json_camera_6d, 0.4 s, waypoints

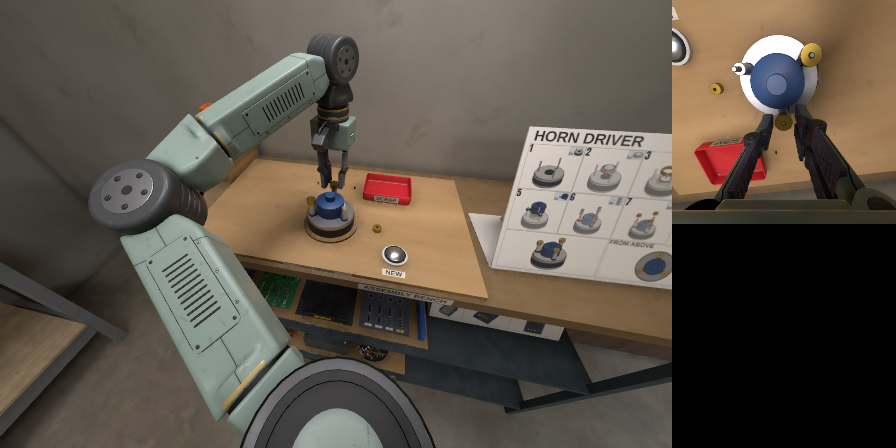R -5 -111 561, 0 71 70, -93 -26 26, 27. Base. Camera 437, 0 -71 -70
{"arm": {"position": [-0.005, -0.111, 0.561], "rotation": [-0.365, 0.656, -0.661, -0.931, -0.255, 0.262], "gripper": 0.027}, "base": [0.000, 0.000, 0.000]}

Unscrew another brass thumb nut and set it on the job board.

{"arm": {"position": [-0.005, -0.112, 0.561], "rotation": [-0.367, 0.655, -0.660, -0.930, -0.257, 0.263], "gripper": 0.011}, "base": [0.000, 0.000, 0.000]}
